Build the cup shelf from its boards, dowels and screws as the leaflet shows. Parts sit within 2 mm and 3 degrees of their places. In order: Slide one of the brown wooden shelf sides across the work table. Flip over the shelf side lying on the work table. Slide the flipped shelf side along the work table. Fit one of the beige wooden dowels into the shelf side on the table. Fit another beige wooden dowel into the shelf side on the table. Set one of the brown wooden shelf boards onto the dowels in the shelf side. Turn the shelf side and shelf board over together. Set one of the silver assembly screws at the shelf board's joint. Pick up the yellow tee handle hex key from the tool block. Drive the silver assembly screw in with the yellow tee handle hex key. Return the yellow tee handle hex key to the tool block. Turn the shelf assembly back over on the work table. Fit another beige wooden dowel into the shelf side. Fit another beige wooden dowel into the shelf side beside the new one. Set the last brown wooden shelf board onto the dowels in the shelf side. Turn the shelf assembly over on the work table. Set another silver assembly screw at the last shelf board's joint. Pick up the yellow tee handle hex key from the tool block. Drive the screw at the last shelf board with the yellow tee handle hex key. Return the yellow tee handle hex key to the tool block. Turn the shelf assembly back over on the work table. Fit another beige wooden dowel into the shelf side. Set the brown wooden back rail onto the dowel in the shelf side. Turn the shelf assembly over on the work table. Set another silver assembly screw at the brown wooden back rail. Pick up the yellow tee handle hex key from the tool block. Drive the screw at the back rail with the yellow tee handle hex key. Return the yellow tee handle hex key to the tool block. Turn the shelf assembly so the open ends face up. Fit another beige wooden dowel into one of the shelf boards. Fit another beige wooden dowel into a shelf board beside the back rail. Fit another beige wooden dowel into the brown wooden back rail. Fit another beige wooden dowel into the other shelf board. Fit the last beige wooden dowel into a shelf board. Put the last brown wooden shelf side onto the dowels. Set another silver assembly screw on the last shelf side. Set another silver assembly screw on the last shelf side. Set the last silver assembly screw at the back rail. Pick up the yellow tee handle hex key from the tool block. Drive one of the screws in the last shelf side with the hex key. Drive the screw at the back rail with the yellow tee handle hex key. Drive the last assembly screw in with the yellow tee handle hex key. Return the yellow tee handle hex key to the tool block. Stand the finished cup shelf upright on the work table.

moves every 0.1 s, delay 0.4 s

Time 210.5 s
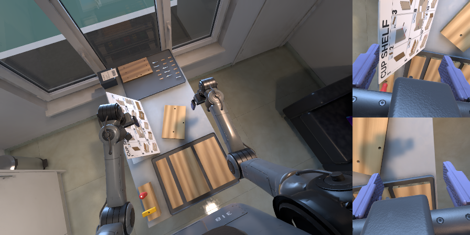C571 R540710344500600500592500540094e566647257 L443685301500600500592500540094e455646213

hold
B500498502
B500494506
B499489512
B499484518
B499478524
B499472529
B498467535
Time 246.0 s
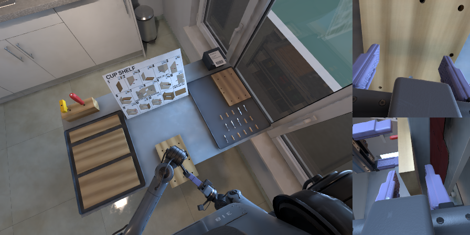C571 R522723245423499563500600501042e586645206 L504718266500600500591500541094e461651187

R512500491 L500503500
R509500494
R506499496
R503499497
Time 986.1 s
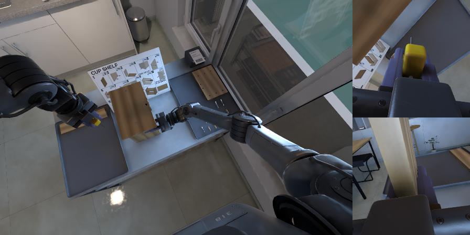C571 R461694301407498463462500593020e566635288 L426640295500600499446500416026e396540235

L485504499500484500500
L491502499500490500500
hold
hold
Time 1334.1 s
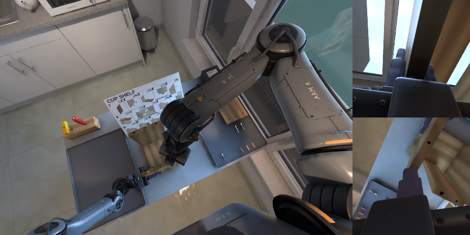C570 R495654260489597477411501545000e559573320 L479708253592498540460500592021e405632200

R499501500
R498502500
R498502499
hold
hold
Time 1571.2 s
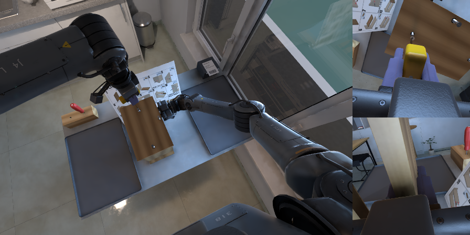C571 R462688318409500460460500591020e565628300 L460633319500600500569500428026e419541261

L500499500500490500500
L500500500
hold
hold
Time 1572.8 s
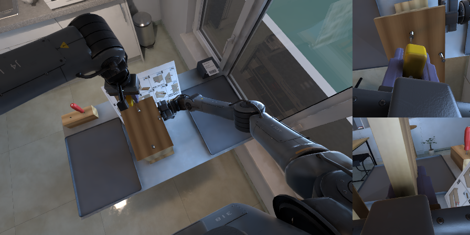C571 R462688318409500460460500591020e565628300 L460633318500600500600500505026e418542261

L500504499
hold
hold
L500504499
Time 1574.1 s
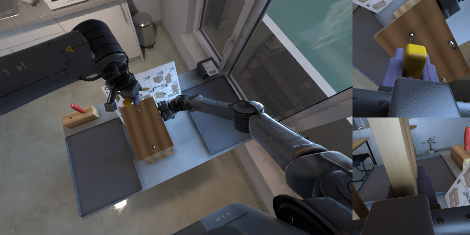C571 R460684313408500460460500592020e563623294 L458631313501600500589499454026e418536256

L500508500502555500500
L500508499502555500500e504496500
L501508499502555500500e500501501
L501508500502555500500e499503501
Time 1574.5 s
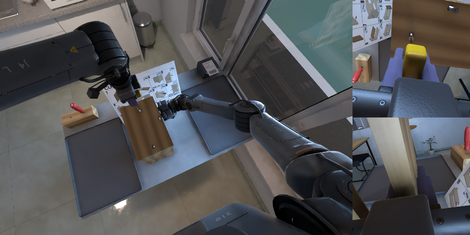C571 R462688318409500460460500591020e565628300 L460635318501600498527498404026e425533260

L501508500502555500500e499504501
L501508500502555500500e498504501
L501508500502555500500e498503501
L500508500501555499500e497503501
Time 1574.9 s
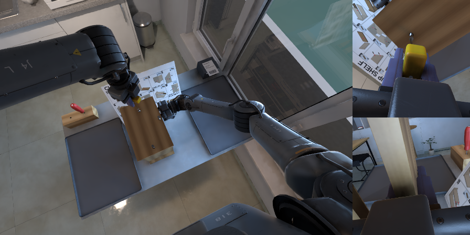C571 R462688318409500460460500591020e565628300 L460635318501600498449499414026e427530260

L500508500501555499500e497503500
L500508499502555499500e497503500
L500508499502555499500e497504501
L501508500501555500500e498504502
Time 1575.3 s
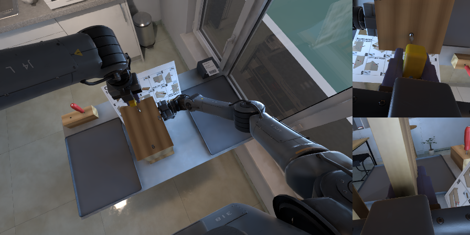C571 R462688318409500460460500591020e565628300 L460635318499600499402499479026e427530260

L501509500501555500500
L501509500501555499500e499504501
L501509500501555499500e495508502
L501509500501555499500e498505502
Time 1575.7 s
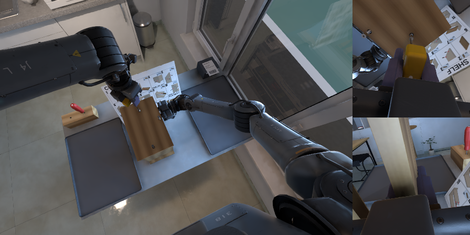C571 R462688318409500460460500591020e565628300 L460635318500600499417500556026e427530259

L500509500501555499500e499504501
L500509500501552500500
L501509499501533500500
hold
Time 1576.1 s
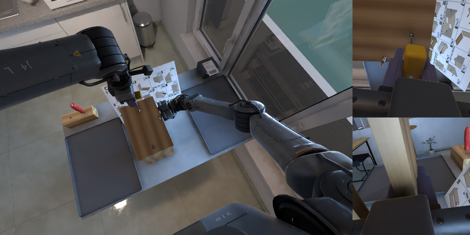C571 R462688318409500460460500591020e565628300 L460635318499600500484500599026e427530260

hold
hold
L500504499
L500500499500499500500
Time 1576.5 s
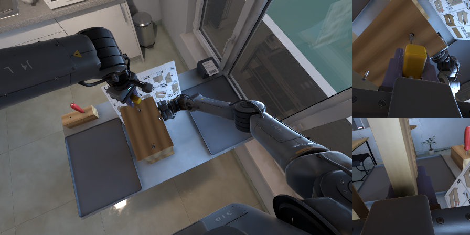C571 R462688318409500460460500591020e565628300 L460635318500600500549500587026e429528259

L500497499
L500494499500496500500
L500496499500477500500
L501499500500457499500
L501500500500449500500
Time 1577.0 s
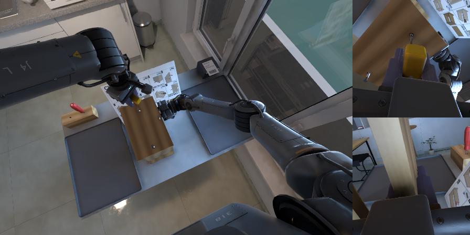C571 R462688318409500460460500591020e565628300 L460635318500600500550500587026e428528259

L500500500500448500500
L500500500500448500500
L500500499500447500500
L501500500500447500500
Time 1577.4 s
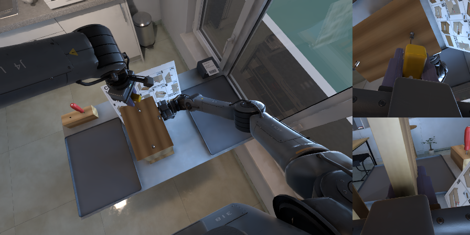C571 R462688318409500460460500591020e565627300 L460634318500600500517500599026e426529259

L501500500500448500500
L500500501500447500500
L500500501500447500500e498506502
L501500500500447500500e501501501
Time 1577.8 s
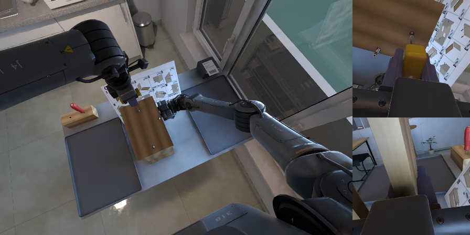C571 R462688318409500460460500591020e565628300 L460634318500600500440500580026e421536260

L500500500500447500500e501500501
L500501500500447500500e500502501
L500500501500447500500e501500501
L500500501500448500500e501501501
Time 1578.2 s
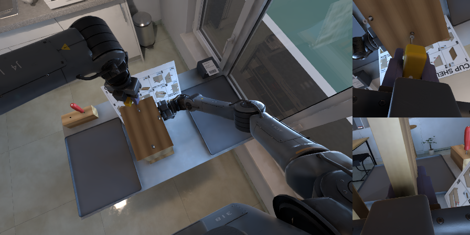C571 R462688318409500460460500591020e565627300 L460634318500600500401500511026e419541261

L499500501500448500500e501500500
L500501500500447500500e500501500
L500500500500447500500e501498500
L499500500500447500500e500500500
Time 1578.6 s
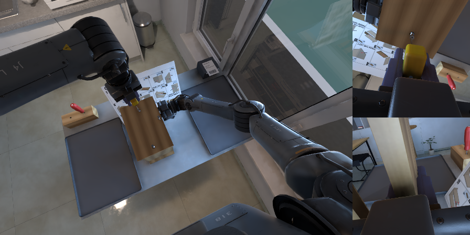C571 R462688318409500460460500591020e565628300 L460634318500600500424500435026e419542261

L500500500500447500500e500499500
L500500500500447499500e499501500
L499499500500447499500e500499499
L499500499499447500500
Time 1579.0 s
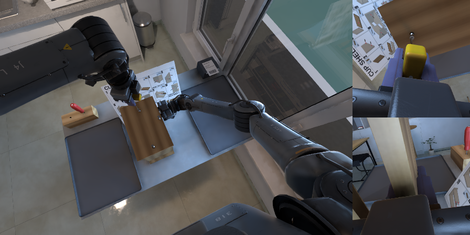C571 R462688318409500460460500591020e565628300 L460634318500600500495500400026e419541261

L500500500500447500500e500500501
L499500500500447500500e499500500
L499499500500451500500
L500500499500470500500
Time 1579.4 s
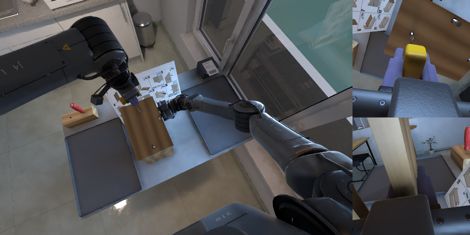C571 R462688318409500460460500591020e565628300 L460634318501600500570500428026e419541261

L500499500500490500500
hold
hold
L500500500500500500500
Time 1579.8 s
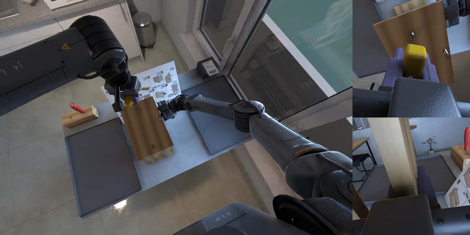C571 R462688318409500460460500591020e565628300 L460634318500600500600500499026e418544261

hold
L500500500500501500500
L500500500500502500500
L500501500
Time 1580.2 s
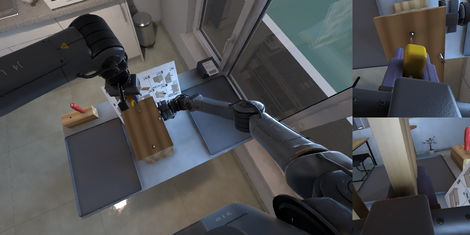C571 R462688318409500459459500591020e565628300 L460634318500600500600500508026e418544261

L500502500
L500503500
L500503500
L500503500
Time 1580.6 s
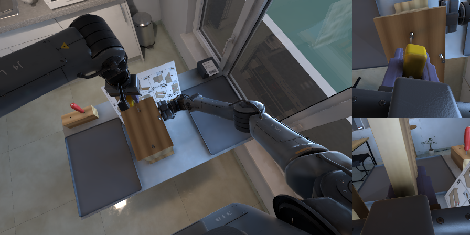C571 R462688318409500460460500591020e565628300 L460634318500600500600500507026e418544261

L500502500
L500501500
hold
hold
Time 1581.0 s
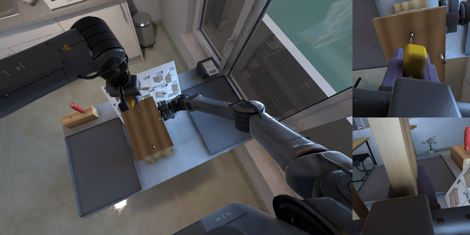C571 R462688318409500460460500591020e565628300 L460635318500600500600500507026e418545261

hold
L500504499
L500507499500504500500
L500507499500523500500e503495500
L500507499500543500500
L500507499500552500500
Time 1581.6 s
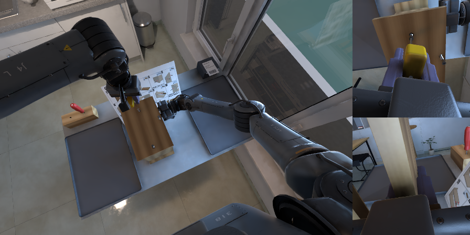C571 R462688318409500460460500591020e565628300 L460636318500600500600500507026e418545262

L500507499501554500500e507489500
L500507499501555501500
L500507499501555501500
L500507500501555500500e510489499
